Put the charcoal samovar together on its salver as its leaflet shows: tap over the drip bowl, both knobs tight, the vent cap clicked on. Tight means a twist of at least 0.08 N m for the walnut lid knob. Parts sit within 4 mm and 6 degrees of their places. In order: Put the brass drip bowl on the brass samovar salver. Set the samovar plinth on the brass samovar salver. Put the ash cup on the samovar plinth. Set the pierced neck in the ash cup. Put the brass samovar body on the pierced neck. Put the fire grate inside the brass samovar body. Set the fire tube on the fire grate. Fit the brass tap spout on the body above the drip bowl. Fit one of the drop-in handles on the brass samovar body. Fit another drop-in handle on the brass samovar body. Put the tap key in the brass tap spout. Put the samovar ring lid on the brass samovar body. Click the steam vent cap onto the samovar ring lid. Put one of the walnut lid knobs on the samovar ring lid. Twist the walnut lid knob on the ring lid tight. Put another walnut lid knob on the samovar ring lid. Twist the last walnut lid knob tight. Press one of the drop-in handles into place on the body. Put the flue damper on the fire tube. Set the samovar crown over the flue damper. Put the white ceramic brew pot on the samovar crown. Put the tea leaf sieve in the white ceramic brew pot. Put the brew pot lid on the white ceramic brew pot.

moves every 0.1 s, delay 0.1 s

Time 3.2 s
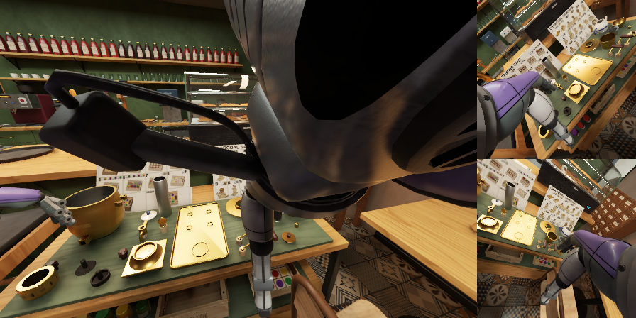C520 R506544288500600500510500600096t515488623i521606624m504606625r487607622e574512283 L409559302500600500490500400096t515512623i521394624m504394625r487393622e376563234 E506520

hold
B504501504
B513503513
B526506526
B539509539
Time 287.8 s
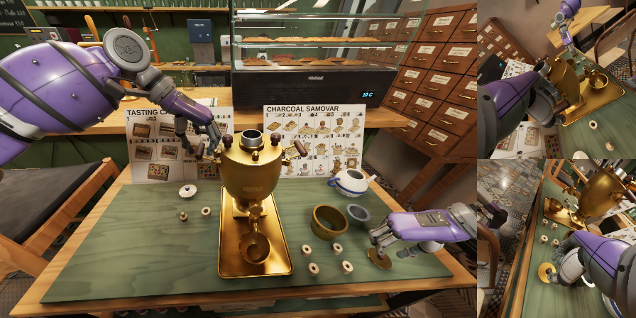C537 R591603293500600500406500533028t515526624i523568625m506568626r490540566e625540218 L475557334500600500400500493031t515476624i524430625m506431625r490460565e410532280 E492537

R500512501 L500486500
R500517501 L500480500
R500518500 L500479500
R500513500 L500484500
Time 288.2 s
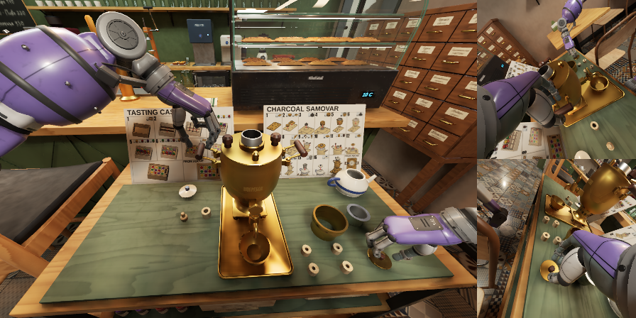C537 R591609294500600500406500533028t515526624i523568625m506568626r490540566e626540220 L474550334500600500400500493031t515476624i523430625m506431625r490460566e411529280 E492537

R500506500 L500492500
L500498500
L500500500
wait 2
Rt500505500i500495500m501495500
hold
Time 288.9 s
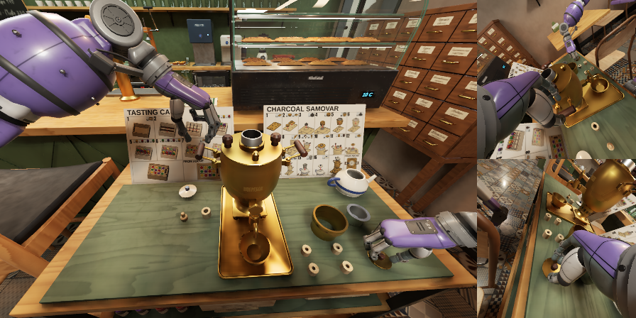C537 R591611294500600500406500533026t515526624i523567625m506567626r490540566e626540220 L475548334500600500400500493031t515476624i523430625m506431625r490460566e411527280 E492537

Rt500505500i500495500m500494500
Rt500505500i500495500m500494500
Rt500504500i500495500m500494500
Rt500505500i500495500m500494500
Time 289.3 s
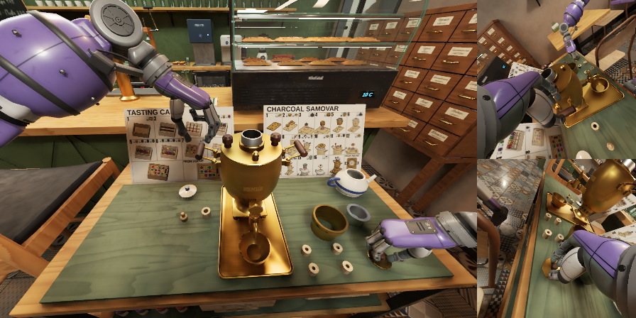C537 R591611294500600500406500533012t515533625i523560626m507559626r490540566e626540220 L475548334500600500400500493031t515476624i523430625m506431625r490460566e411528280 E492537

Rt500505500i500495500m500494500
Rt499500500i500495500m500499499
Rt500502500i500497500m500497499 L495495500
Rt500507498i500498499m499496498r500500499 L486486499
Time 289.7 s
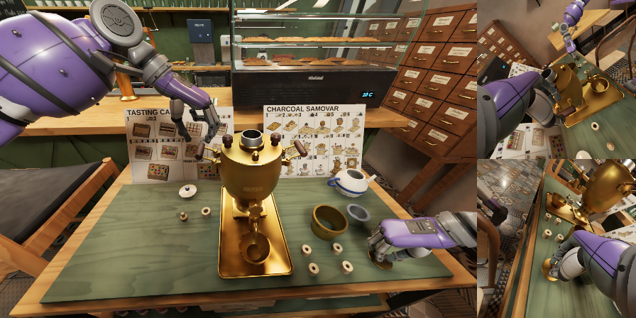C537 R591611294500600500406500533008t515533625i524556626m507557626r490540566e626540220 L474547334500600500400500493031t515476624i523430625m506431625r490460566e411527280 E492537

Rt501512496i499497498m499494497r500500497 L474485502500495500500
R500498500 L465495506500487500500e481496487
R500492500t501509497m500495498r500500497 L464514511500479500500e474504481
R499484500r500500497 L472533514500474500500
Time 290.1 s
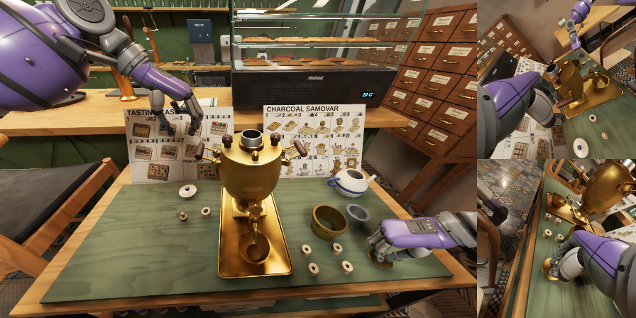C537 R591610294500600500406500533006t516536624i524557625m506556625r490540563e626540220 L461545336500600500403500477031t515476624i523430625m506431625r490460566e404526275 E492537

R499473501t500508498 L479547516500471500500
R498463501r500500497e499502493 L483551517500471500500
R496452502e499503496 L483551517500470500500
R493447504t500510497i499495499m500494498r500501497 L483550517501471500500
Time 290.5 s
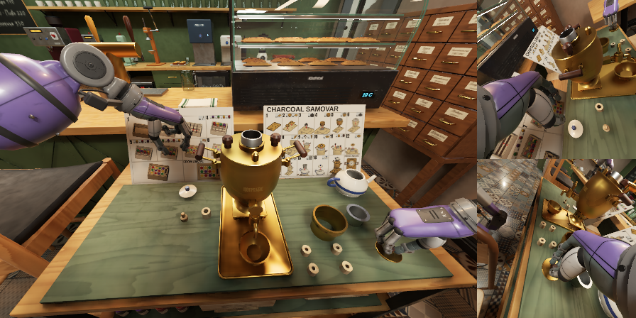C537 R590595294500600500406500533006t516535625i524557625m506556626r490540559e625540217 L453566343500600499421499439031t515476624i523430625m506431625r490460566e397535269 E492537

R488446506t500511496i499495498m500494497 L483550517501471500500
R483445509t500512496i499494498m500493497r500501498 L483553517500470500500
R478447511r500501498 L488552515500472500500
R473450514i499495498 L496553512501475500500e503518501
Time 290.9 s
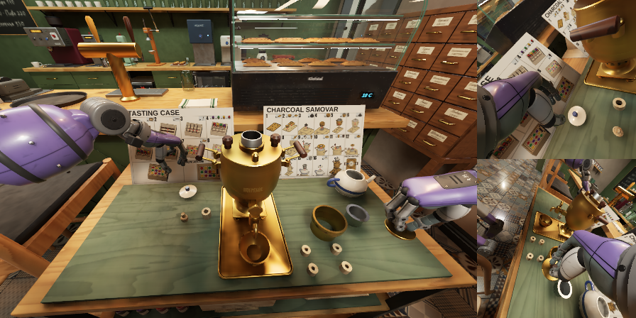C537 R584573297500600500406500533006t516536624i524556625m507556626r490542557e626538223 L447587350500600499452499412031t515476624i523430625m506431625r490460566e395543267 E492537

R468455516r500501499 L506545507501482501500e506515504
R464458518 L513533501501491501500
R461462520 L514519498
R457467522
